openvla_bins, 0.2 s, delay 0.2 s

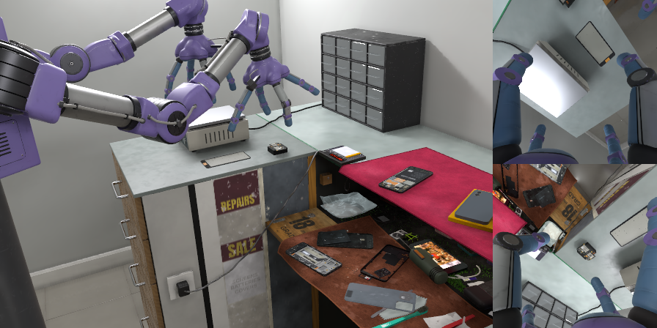R 90 -150 1419, 27 85 45, -39 -33 86, 118, tips 0 -75 179, 146 0 157, 0 63 179, -146 0 158. L -147 -235 1521, 8 92 39, 40 33 -86, 195, tips 0 110 179, 110 0 179, 0 -110 179, -110 0 179. Camera 763, -8 -92 -39

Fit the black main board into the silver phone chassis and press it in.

129 131 133 127 127 130 121 128 134 128 128 128 128 128 126 128 128 128 128 128 128 128 128 128 128 255 128 128 128 128 128 128 128 128 128 128 128 128
